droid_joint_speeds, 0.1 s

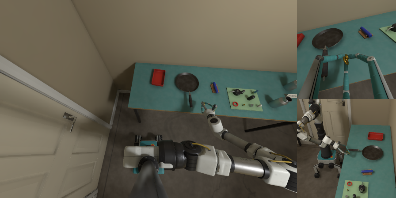R joints 42 109 -95 128 -32 -31 -106, 437 -504 947, 79 -14 -60, -51 -70 -51, 11, tips 0 -13 199, 8 7 199, -11 5 199. Torso joints 401. Base. Camera 44 -11 1904, 41 1 -91, 1 -100 -1

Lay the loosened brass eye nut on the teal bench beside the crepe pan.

[-0.85, 0.08, 1.23, 0.28, 2.07, -0.13, -0.34, 1.00, 0.000, 0.000, 0.000, 0.000, 0.000, 0.000, 0.000, 0.000, 0.000, 0.001, 0.000, 0.000, 0.00]
